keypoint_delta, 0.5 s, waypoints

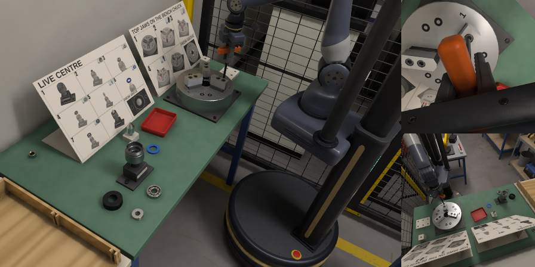R 176 637 1151, -1 100 0, 43 1 -90, 20. Base. Camera 863, 7 67 74, 99 -11 0

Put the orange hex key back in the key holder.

R488467558497500471501500528 B500500500
